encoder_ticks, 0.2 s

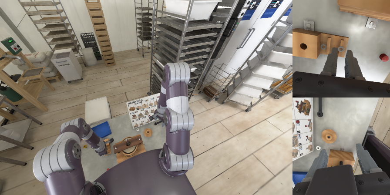R joints 19 36 -2 137 -1 9 52, 333 -281 281, 0 0 -100, -94 -35 0, 68. L joints 2 53 53 75 72 0 15, 364 197 53, 0 0 -100, -100 1 0, 21. Torso joints 904. Base. Camera 16 -32 979, 63 -27 -73, -39 -92 0
2259,2458,2024,3611,2033,2145,2645,68,2066,2646,2652,2896,2872,2048,2220,21,904,0,0,2048

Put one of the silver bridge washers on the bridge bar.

2259,2457,2024,3611,2033,2145,2645,68,2069,2690,2657,2846,2869,2048,2221,21,904,0,0,2048
